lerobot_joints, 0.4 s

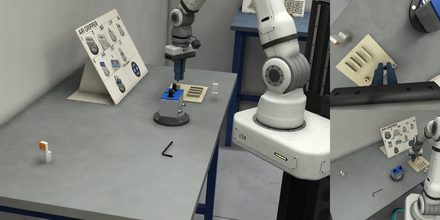R joints 83 22 120 0 38 3, 115 -442 93, 0 -1 -100, 100 7 0, 8. Torso joints 506. Base. Camera 1235 954 681, -56 -74 -37, -80 59 4
{"j1.pos": 82.7, "j2.pos": 22.1, "j3.pos": 119.6, "j4.pos": -0.4, "j5.pos": 38.0, "j6.pos": 3.3, "grip.pos": 7, "t1.pos": 506.0, "forward.pos": 0.0, "left.pos": 0.0, "turn_left.pos": 0.0}

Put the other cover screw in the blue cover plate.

{"j1.pos": 76.7, "j2.pos": 12.2, "j3.pos": 128.8, "j4.pos": 0.1, "j5.pos": 39.1, "j6.pos": -31.3, "grip.pos": 0, "t1.pos": 505.9, "forward.pos": 0.0, "left.pos": 0.0, "turn_left.pos": 0.0}
